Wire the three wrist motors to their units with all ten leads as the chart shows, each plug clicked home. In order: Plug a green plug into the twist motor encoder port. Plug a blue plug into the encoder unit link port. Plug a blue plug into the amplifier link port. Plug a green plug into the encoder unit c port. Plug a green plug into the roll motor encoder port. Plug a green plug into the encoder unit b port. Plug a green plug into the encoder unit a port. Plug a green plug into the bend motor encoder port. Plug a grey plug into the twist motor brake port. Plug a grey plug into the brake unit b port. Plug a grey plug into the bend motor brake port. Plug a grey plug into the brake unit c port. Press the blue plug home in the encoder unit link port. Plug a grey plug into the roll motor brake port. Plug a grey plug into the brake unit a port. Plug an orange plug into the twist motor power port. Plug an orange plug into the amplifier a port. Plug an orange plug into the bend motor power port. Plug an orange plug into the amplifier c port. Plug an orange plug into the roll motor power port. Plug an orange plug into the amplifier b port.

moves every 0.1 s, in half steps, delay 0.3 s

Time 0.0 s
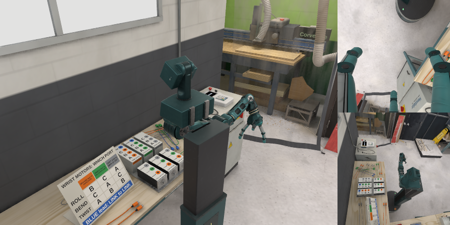C529 R627737600500600500434500575148t500416653i573542653m427542653e567698573

hold
B500500498
B499500493
B499500486
B498500478
R501500497 B498500471
B497500465
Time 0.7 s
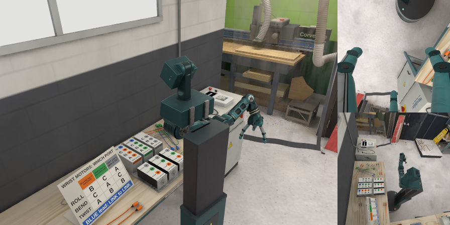C529 R629737599500600500435500576148t500416653i573542653m427542653e567698573

R501500497 B497500459
B496500452
B496500446
B495500441
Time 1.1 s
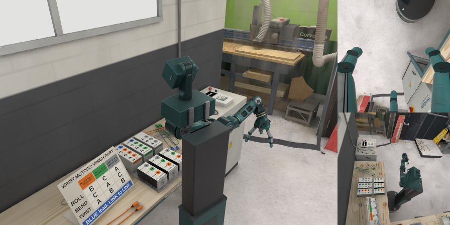C529 R637737587500600500442500582148t500416653i573542653m427542653e573698568

R501500497 B495500436
B495500431
B495500427
B494501423
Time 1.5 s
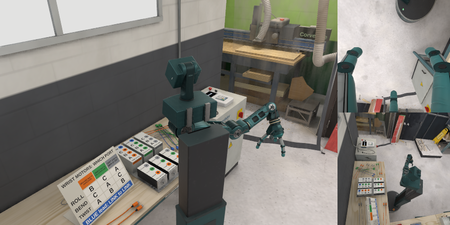C529 R650737565500600500456500590148t500416653i573542653m427542653e583698557

B493501420
B493501418
B493501416
R499498498 B493501414
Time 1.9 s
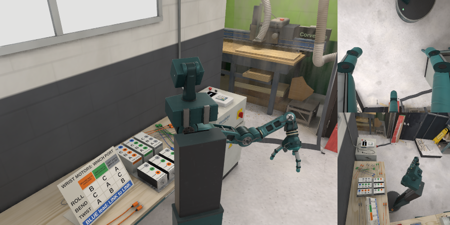C529 R660737533500600500477500597148t500416653i573542653m427542653e593698540

B493501413
B494501413
B494501414
B493501415
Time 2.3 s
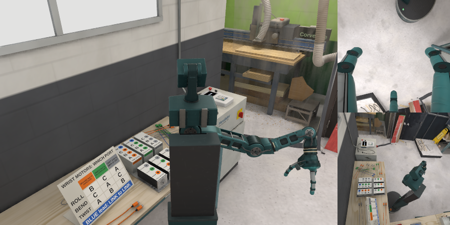C529 R664737494500600500502500600148t500416653i573542653m427542653e601698518

B493501416
B494501418
B494501422
B494501425
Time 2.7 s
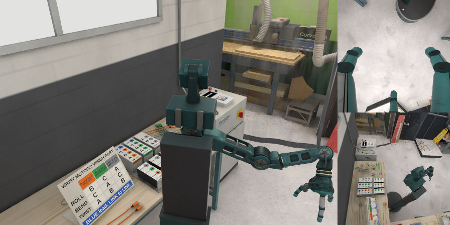C529 R658737455500600500527500596148t500416653i573542653m427542653e602698494

B494501428
B495501432
R501500502 B495501437
B496501443
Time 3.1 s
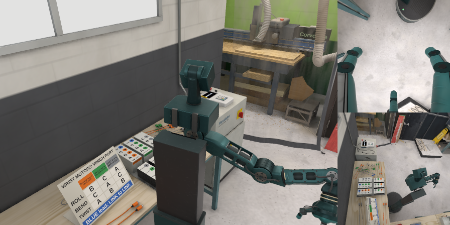C529 R643737422500600500548500588148t500416653i573542653m427542653e598698473

B496501448
B497501454
B497500460
R501500502 B498500467
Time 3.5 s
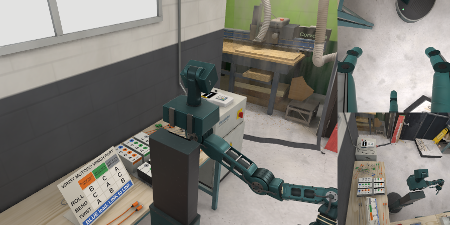C529 R627737399500600500563500578148t500416653i573542653m427542653e592698456

B498500473
B499500480
B499500487
R502500504
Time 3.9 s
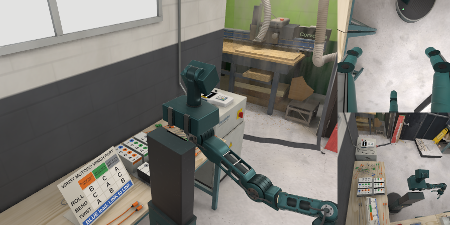C529 R615737387500600500571500570148t500416653i573542653m427542653e586698447

B504500499
B513500501
B523500500
B533500498
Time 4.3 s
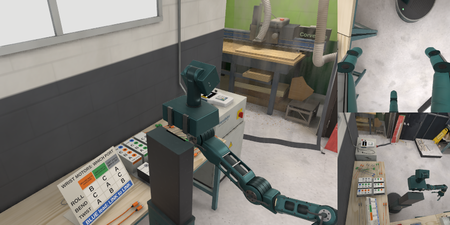C529 R612737383500600500574500568148t500416653i573542653m427542653e584698443

B542500497
B550500497
B557500497
B563500498
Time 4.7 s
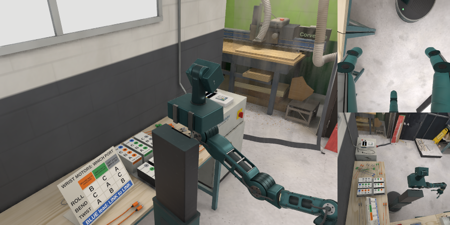C529 R620737391500600500573500568148t500416653i573542653m427542653e590698450

B567500499
B569500499
B570500499
B570500499
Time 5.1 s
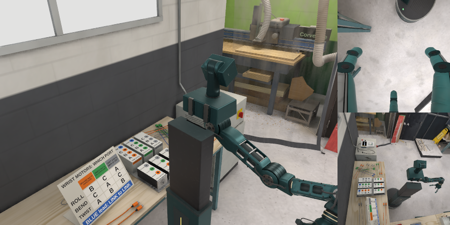C529 R638737408500600500574500568148t500416653i573542653m427542653e607698466

B568500499
B564500499
B559500499
B553500500
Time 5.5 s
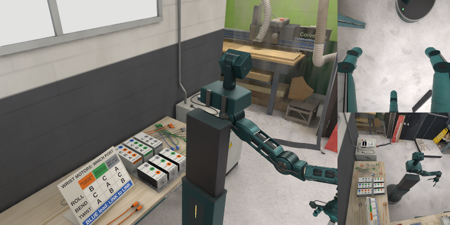C529 R660737428500600500574500568148t500416653i573542653m427542653e629698486

B546500500
B537500500
B528500499
B518500499
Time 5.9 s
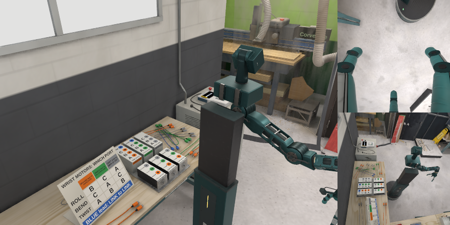C529 R678737445500600500574500568148t500416653i573542653m427542653e648698503

B508500500
B501500504
B499500510
B500500518
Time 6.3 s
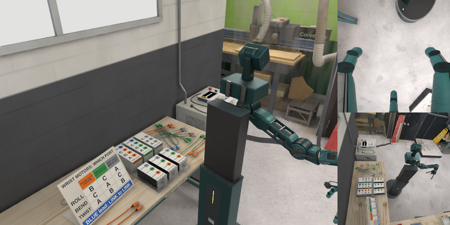C529 R686737452500600500574500567148t500416653i573542653m427542653e657698511

B500500524
B500500530
R504498505 B500500535
B500500541
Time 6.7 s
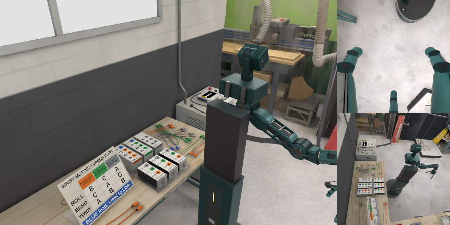C529 R688737454500600500572500570148t500416653i573542653m427542653e658698513

B500500546
B500500551
B500500556
B500500561
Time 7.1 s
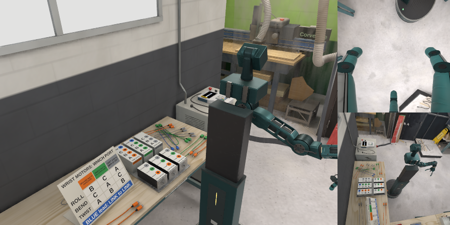C529 R699737466500600500564500577148t500416653i573542653m427542653e663698520

R501500502 B500500566
B500500570
B499500574
B499500577
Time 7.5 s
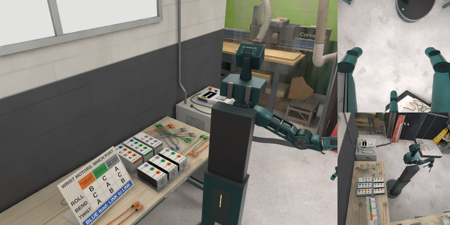C529 R714737485500600500550500587148t500416653i573542653m427542653e668698532

B500500580
R501500502 B500500582
B500500584
B500500586
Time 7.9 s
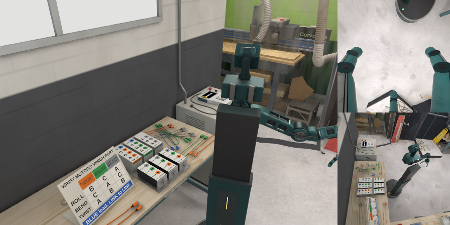C529 R727737514500600500530500595148t500416653i573542653m427542653e672698549

B500500588
B500500588
B500500588
B499500587
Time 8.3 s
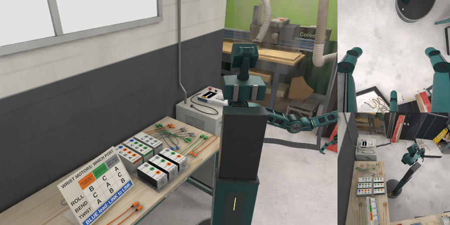C529 R734737550500600500505500600148t500416653i573542653m427542653e672698570

B499500587
B500500585
B500500583
B500500581
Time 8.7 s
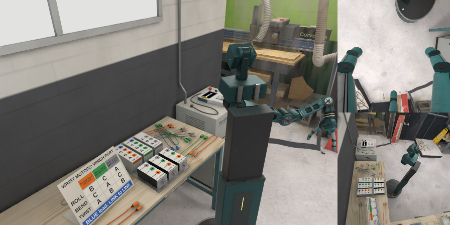C529 R731737587500600500480500598148t500416653i573542653m427542653e667698591

B500500578
B500500575
B500500571
B500500567
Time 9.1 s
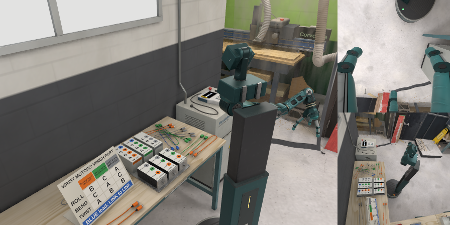C529 R721737620500600500456500590148t500416653i573542653m427542653e657698608

B500500562
R499500498 B499500558
B499500553
R501500497 B500500547
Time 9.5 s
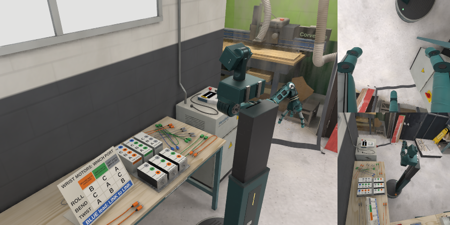C529 R705737646500600500439500579148t500416653i573542653m427542653e645698621

B500500541
B500500535
B500500529
R502498499 B500500523
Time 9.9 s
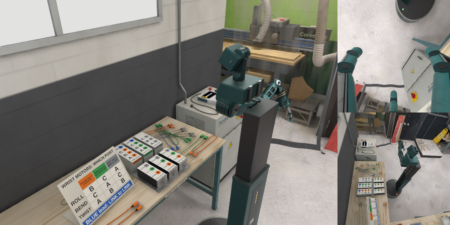C529 R691737662500600500428500569148t500416653i573542653m427542653e634698629

B500500517
R503500497 B500500510
hold
hold
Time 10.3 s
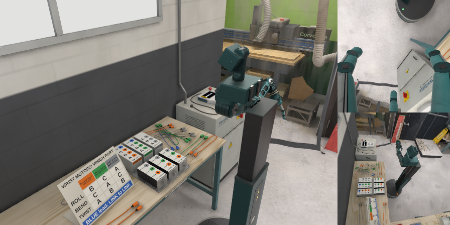C529 R682737670500600500422500563148t500416653i573542653m427542653e628698633

R498502501
R493512509504504500500t500502501i498499501m502499501
R485522521511508500500t500507502i491495503m509495503
R475536534517514499500t500505500i496498500m504498500
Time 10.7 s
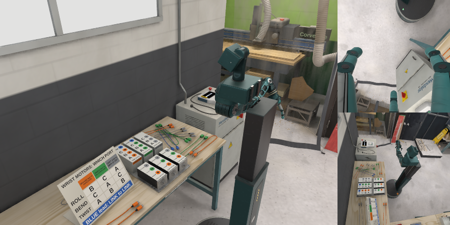C529 R681737670500600500422500562148t500416653i573542653m427542653e627698633

R467548542524518501500
R464552543525520503500t500501499i500500498m500500498
R461550542524520501500t500502499i498499499m502499499
R461548542524520501500t500503499i497498499m503498499
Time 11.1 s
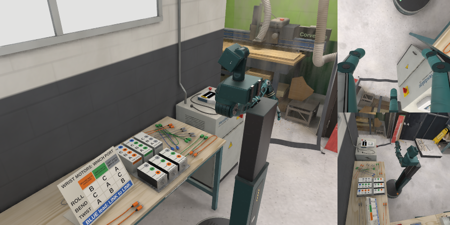C529 R678743676500600509426494568139t500421654i567539654m433539654e625701633

R460546538523522503500t500504500i496498500m504498500
R459542537523522503500t500504500i496498500m504498500
R457540533523522503500t500503500i496498500m504498500
R458540530521522504500t500503500i496498500m504498500
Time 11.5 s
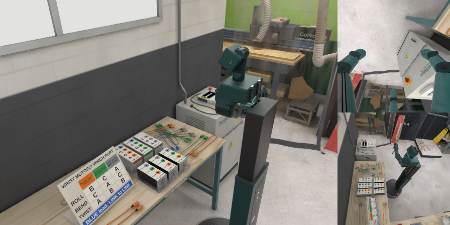C529 R670754685502596527437480576134t500424652i565537653m435537653e620710632

R457536531520524507500t500503500i496498500m504498500
R456532529520524507500t500503500i496498500m504498500
R455530527519524505500t500505500i496498500m504498500
R454530525518524506500t500503500i496497500m504497500
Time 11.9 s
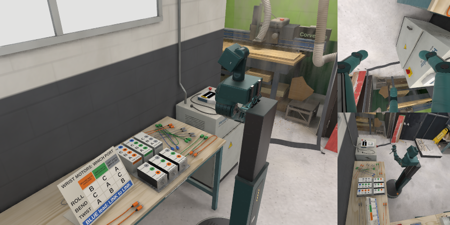C529 R661762693505591541451466581124t500429652i560535652m440535652e614717630

R454528524516526508500t500505500i496497500m504497500
R452528520516526508500t500503500i496497500m504497500
R451526518516526508500t500505500i496497500m504497500
R451524518516526508500t500505500i496497500m505497500
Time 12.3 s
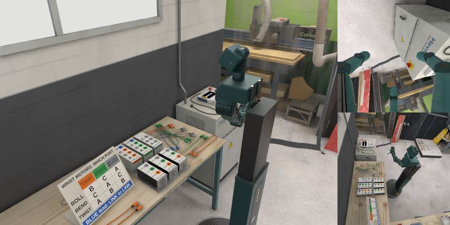C529 R651769699509585552468453583113t500433652i556532652m444532652e608724628

R449520517515526509500t500505500i495497500m505497500
R448520515515526509500t500508500i495497500m504497500
R445518514515526509500t500504500i492496500m507496500
R447516513515526509500t500499500i498499500m502499500
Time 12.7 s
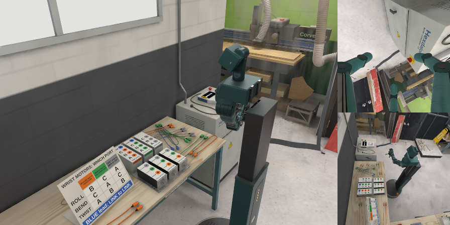C529 R641774703516579559488442581102t500439652i551529652m450529652e602730626

R447514513515526511500t500502500i496497500m504497500
R444514512514526512500t500508500m503498500
R444516510513526510500t500504500i493496500m507496500
R444514510513526510500i498499500m502499500
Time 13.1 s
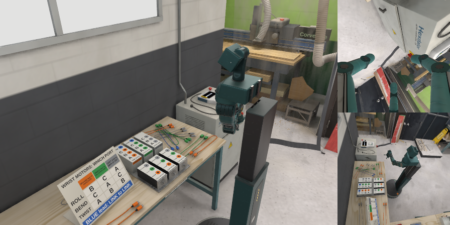C529 R630777706523574563507434575091t500443652i545526652m455526652e595735623

R442514507514526512500t500504500i496498500m504498500
R442512507514526512500i497498500m503498500
R448510504514524512500t500505500
R467506503509516507500t500505500
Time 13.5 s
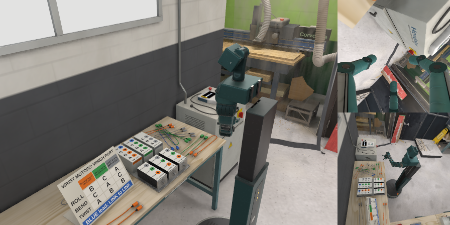C529 R618780709530570565527429565080t500448652i540523652m460523652e589738620

Rt500502500i498499500m502499500
Rt500506499i492495498m508495498
Rt500501500i499499500m501499500
Rt500501500i502501500m498501500
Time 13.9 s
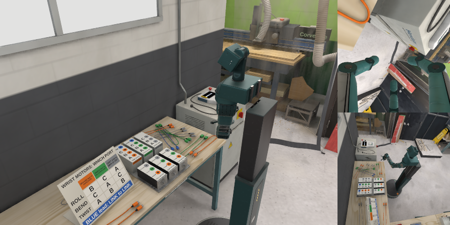C529 R609782709535567566540426554072t500454653i538522652m462522652e584741617

hold
R487502499502504504500t500501500i499499500m501499500
R465506499508516508500t500505499i493496499m507496499
R449510502511524511500t500502500i499499500m501499500
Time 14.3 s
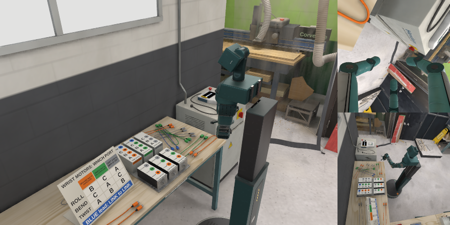C529 R609782709535567566540426554067t500457652i536521652m464521652e584741617

R444508501514526514500t500504500i498499500m502499500
R444506501514524514500t500505499i494496499m506496499
R445508499512524514500t500501501i499499501m501499501
R444508501512524514500t500504501i497498501m503498501
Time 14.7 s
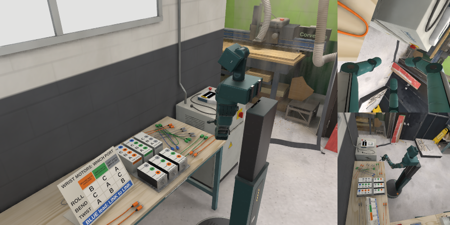C529 R602783710539566565550426545061t500460652i533519652m467519652e581742616

R444508501513524516500i498499501m502499501
R444508500513524516500t500505500i496498500m504498500
R444506500513524516500t500506500i496498500m504497500
R444504500513524516500t500506500i495497500m504497500
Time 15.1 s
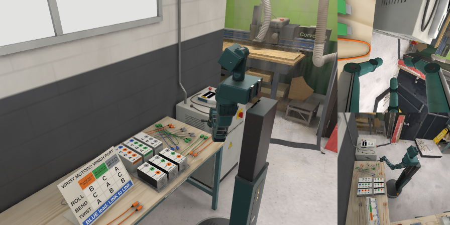C529 R590785710544564563565429527054t500464653i530517653m470517653e576744613

R445504497513522516500t500506500m504497500
R446504496514522518500t500506498i493496498m507496498
R448502495514522518500t500510496i488493495m513493495
R449500497512522519500t500501500i500500501m500500501
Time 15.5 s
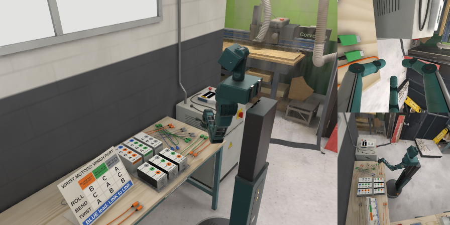C529 R578786709548563561576436508041t500471653i525514653m475515653e571745611

R449502497513520521500t500497502i504502502m496502502
R449504497513520521500t500495502
R448504495513520521500
R455502497510516520500
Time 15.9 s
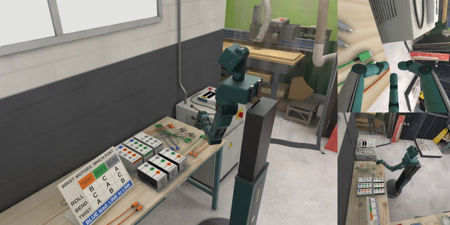C529 R567786709549564559584447489027t500477651i519511651m481511651e567746608

R468502496508510514500
R481502497503506507500
R493500499502502504500
hold
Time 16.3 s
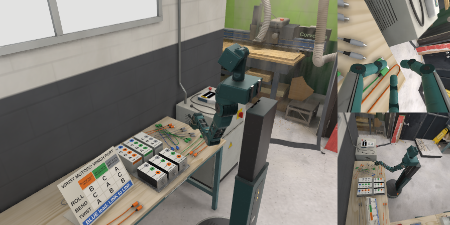C529 R557787708547567558588461474036t500474652i523513653m477513653e564747607

hold
hold
R498518496505500496500t500498500i502501500m498501500
R500536494508500492500
